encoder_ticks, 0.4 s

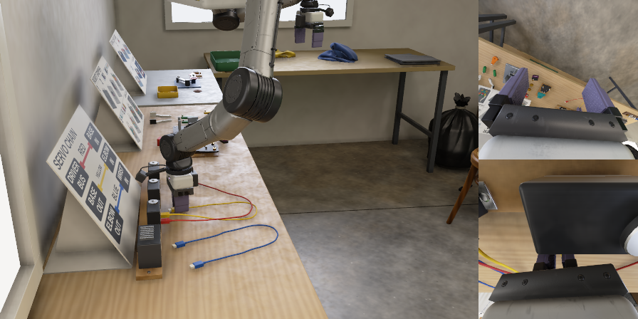R joints -23 32 -89 89 -27 -60 -68, -168 -146 833, 0 0 -100, 15 99 0, 13. L joints 39 35 -47 112 54 -109 55, 458 189 1182, 0 0 -100, 0 -100 0, 94. Torso joints 642. Base. Camera -618 -1353 1475, 43 82 -37, 89 -46 0
1781,2409,1033,3065,1743,1360,1274,13,2493,2447,1509,3322,2666,805,2675,94,642,0,0,2048

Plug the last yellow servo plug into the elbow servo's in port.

1768,2430,1028,3198,1750,1256,1265,7,2494,2448,1509,3323,2667,804,2675,94,641,0,0,2048
